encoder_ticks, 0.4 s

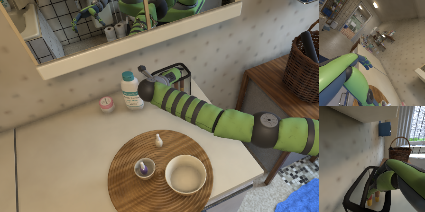R joints -14 95 -113 27 33 86 129, 847 -416 970, 34 -52 -78, -64 -74 21, 6, tips 16 24 147, 15 58 144, 6 33 76. L joints -12 30 -6 147 11 -79 63, 597 141 1051, 78 -58 -22, -60 -80 -4, 118, tips 15 27 141, 23 -110 144, 6 -110 144. Torso joints 480. Camera 540 274 1699, 30 -57 -77, -92 -37 -9
1891,3133,765,2358,2427,3030,3517,6,16,24,147,15,58,144,6,33,76,1910,2391,1982,3719,2168,1153,2760,118,15,27,141,23,-110,144,6,-110,144,480

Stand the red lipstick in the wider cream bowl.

1871,3126,739,2374,2449,3060,3510,0,15,27,147,15,54,143,6,33,75,1909,2390,1981,3719,2168,1154,2760,118,15,27,141,23,-110,144,6,-110,144,480
